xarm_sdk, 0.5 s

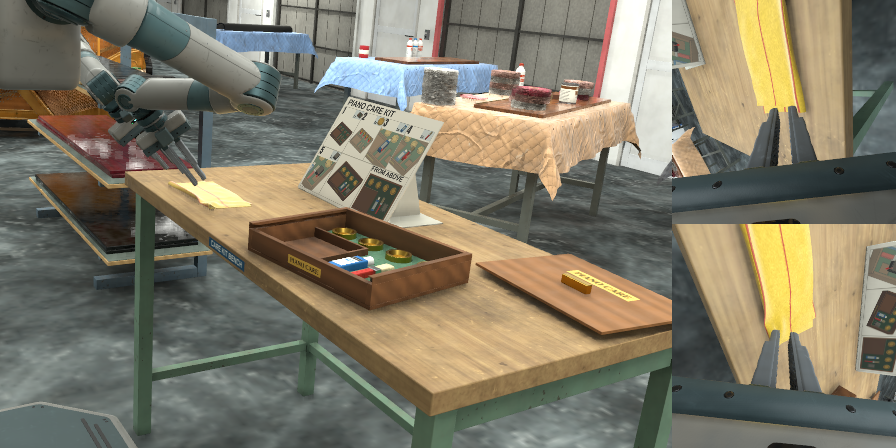R 451 41 72, 60 -14 -79, 73 -31 61, 13. L 449 236 69, 65 -4 -76, -76 3 -65, 13. Base. Camera -317 -1676 526, 55 79 -28, 83 -55 9
right.set_servo_cartesian([450.9, 40.7, 72.2, 142.4, -4.8, 70.8])
right.set_gripper_position(89)
left.set_servo_cartesian([448.7, 236.0, 69.4, -139.4, -0.8, -92.6])
left.set_gripper_position(89)
base.move(0.0, 0.0, 0.0)

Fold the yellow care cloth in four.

right.set_servo_cartesian([465.5, 51.8, 81.7, 150.0, -7.9, 56.0])
left.set_servo_cartesian([452.6, 260.3, 80.4, -147.6, -0.9, -92.1])
base.move(-0.1, 0.2, 0.0)
